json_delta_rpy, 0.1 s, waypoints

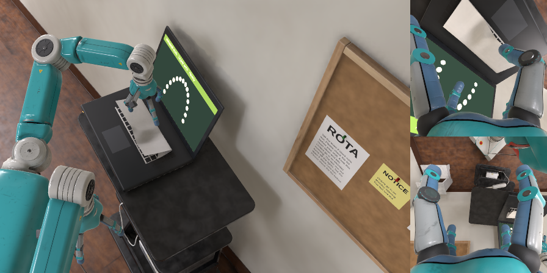R 290 16 1515, 0 0 -100, 0 100 0, 126, tips 0 -73 123, 72 0 123, 0 72 123, -72 0 123. L 318 538 1293, 0 -1 -100, -82 -57 0, 80, tips 0 47 123, 93 0 111, 0 -47 123, -94 0 111. Camera 524 -355 2533, 0 54 -84, 99 10 7

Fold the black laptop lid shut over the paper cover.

{"right": {"position": {"x": 0.0, "y": -0.2, "z": 0.3}}, "left": {"position": {"x": 2.9, "y": 4.1, "z": 9.1}, "rotation": {"roll": 0.4, "pitch": 0.3, "yaw": 0.1}, "thumb": {"thumb_x": 0.0, "thumb_y": -0.1, "thumb_z": 0.0}, "index": {"index_x": 2.2, "index_y": 0.0, "index_z": -2.8}, "middle": {"middle_x": 0.0, "middle_y": -0.6, "middle_z": -0.3}, "ring": {"ring_x": -3.0, "ring_y": 0.0, "ring_z": -3.0}}}
